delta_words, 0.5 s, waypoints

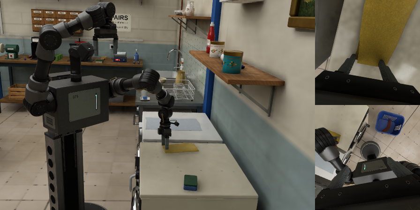R -255 195 1527, 0 100 0, -67 0 -74, 110. L 81 786 1716, 3 99 -13, 25 -13 -96, 67. Camera 806, 1 29 96, 100 -4 0

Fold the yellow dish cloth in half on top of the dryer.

R right 0 L left 1 down 3 away 5 tipaway 0 close 8
